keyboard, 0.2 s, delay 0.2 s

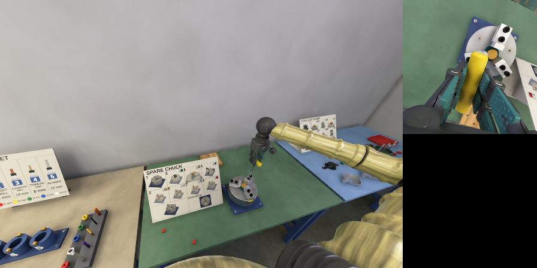R 306 563 551, 0 100 0, -94 -1 -33, 20. Base. Camera 834, 0 57 82, 100 0 0

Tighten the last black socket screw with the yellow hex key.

> d1 w1 q4 x20
